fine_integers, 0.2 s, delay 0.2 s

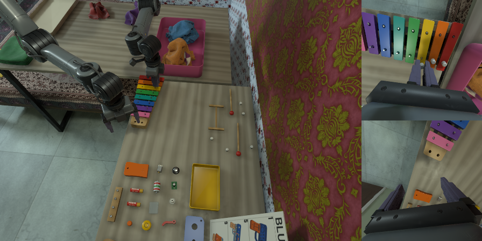R 533 32 945, 0 0 -100, 0 100 0, 94. L 322 234 881, 0 1 -100, -84 54 0, 12. Base. Camera 1015 58 1618, -50 22 -84, 41 91 0
53321,3155,94517,-1,-31413,8,9400,32219,23392,88101,-15108,27506,81,1189,0,0,0

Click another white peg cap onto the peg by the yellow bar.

53321,3170,94514,-1,-31416,0,9400,31884,22497,87105,-15106,27520,47,0,6,-3,0
